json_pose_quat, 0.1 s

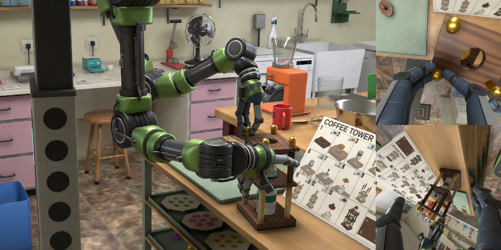R 379 -442 225, 57 54 -62, -81 22 -55, 126, tips 0 -75 146, 12 74 147, -12 74 147. L 444 -158 268, -1 0 -100, 18 -98 0, 13, tips 0 16 145, 12 -13 146, -12 -15 147. Base. Camera -198 -1606 725, 28 92 -27, 96 -29 2
{"right": {"position": [0.379, -0.442, 0.225], "rotation": [0.434, -0.625, 0.649, -0.005], "gripper": 0.126, "thumb": [0.000, -0.075, 0.146], "index": [0.012, 0.074, 0.147], "middle": [-0.012, 0.074, 0.147]}, "left": {"position": [0.444, -0.158, 0.268], "rotation": [0.002, -0.996, -0.088, 0.004], "gripper": 0.013, "thumb": [0.000, 0.016, 0.145], "index": [0.012, -0.013, 0.146], "middle": [-0.012, -0.015, 0.147]}, "base": [0.000, 0.000, 0.000]}

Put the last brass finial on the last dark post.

{"right": {"position": [0.379, -0.442, 0.226], "rotation": [0.433, -0.625, 0.649, -0.005]}, "left": {"position": [0.443, -0.159, 0.268], "gripper": 0.026, "thumb": [0.000, 0.024, 0.145], "index": [0.012, -0.023, 0.146], "middle": [-0.012, -0.023, 0.147]}}
